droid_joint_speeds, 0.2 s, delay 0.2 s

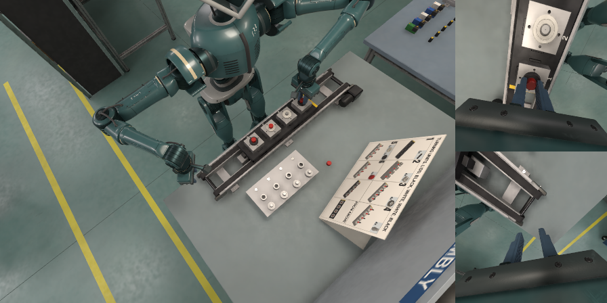R joints 77 96 -73 120 -87 93 -26, 319 -433 1070, 0 0 -100, 77 -64 0, 32. L joints 106 42 -114 130 -92 74 -4, 337 144 1013, 4 3 -100, -100 0 -4, 19. Torso joints 480. Base. Camera 682 -409 1943, -37 15 -92, 62 77 -13

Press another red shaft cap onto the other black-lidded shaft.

[0.00, 0.00, 0.00, 0.00, 0.00, 0.00, 0.00, 0.71, 0.00, -0.01, 0.01, -0.01, 0.01, 0.00, 0.00, 0.92, 0.000, 0.000, 0.000, 0.00]
